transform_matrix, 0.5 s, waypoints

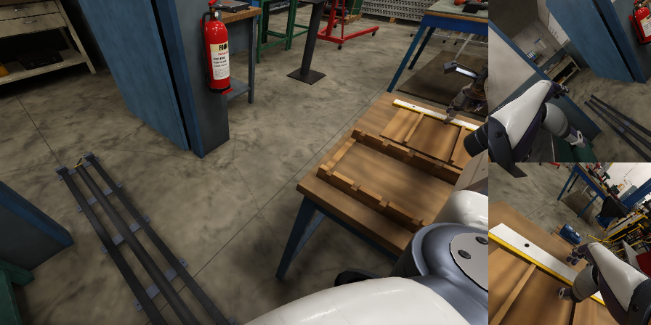R 345 -944 29, 1 -4 -100, 33 -94 4, 58, tips 15 10 125, 24 83 125, 6 83 125, -10 40 66, -21 39 60. L 441 395 264, 42 0 -91, -91 0 -42, 96, tips 15 12 123, 21 -106 124, 4 -106 125, -13 -107 122, -28 -104 102. Base. Camera 121 -36 436, 61 -31 -72, -45 -89 0
right matrix: 0.945 0.328 0.014 0.345 0.328 -0.944 -0.041 -0.944 0.000 0.043 -0.999 0.029; gripper: 0.058; thumb: 0.015 0.010 0.125; index: 0.024 0.083 0.125; middle: 0.006 0.083 0.125; ring: -0.010 0.040 0.066; little: -0.021 0.039 0.060
left matrix: -0.002 -0.906 0.423 0.441 -1.000 0.001 -0.001 0.395 0.001 -0.423 -0.906 0.264; gripper: 0.096; thumb: 0.015 0.012 0.123; index: 0.021 -0.106 0.124; middle: 0.004 -0.106 0.125; ring: -0.013 -0.107 0.122; little: -0.028 -0.104 0.102
base: 0.000 0.000 0.000

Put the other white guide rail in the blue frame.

right matrix: 0.945 0.328 0.015 0.344 0.328 -0.944 -0.041 -0.944 0.001 0.043 -0.999 0.018; index: 0.023 0.083 0.125; middle: 0.006 0.082 0.125
